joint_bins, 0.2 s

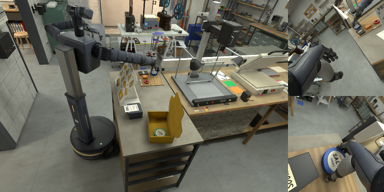R joints 70 37 -99 47 73 -29 30, 711 -374 883, 0 0 -100, 100 -10 0, 96, tips 15 -9 124, 21 104 125, 4 101 125, -12 100 122, -28 101 104. L joints 88 78 -74 132 87 -55 16, 444 210 1200, 13 -11 -99, -75 64 -17, 44, tips 15 -17 124, 21 -76 125, 4 -76 125, -13 -76 121, -28 -79 110. Torso joints 809. Base. Camera -805 -1044 1860, 69 35 -63, 50 -86 8

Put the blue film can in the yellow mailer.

128 128 128 128 128 128 128 217 128 139 130 127 125 129 128 130 129 128 130 128 128 129 127 128 128 128 128 128 128 128 115 128 128 128 128 128 128 128 128 128 128 128 128 128 128 128 128 128 128 128
